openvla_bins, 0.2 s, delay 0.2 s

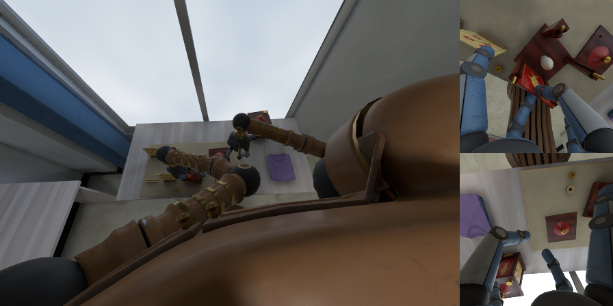R 52 -13 936, 0 44 90, -67 -67 32, 42, tips 0 -31 179, 142 0 161, 0 31 179, -146 0 158. L -274 127 971, 9 42 90, 16 -90 41, 0, tips 0 8 178, 116 0 177, 0 -8 179, -116 0 177. Camera 1846, 0 -44 -90

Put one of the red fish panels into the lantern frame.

128 128 128 128 128 128 54 128 128 128 128 128 128 128 128 128 128 128 128 129 129 129 128 128 128 0 128 128 128 128 128 128 128 128 128 128 128 128
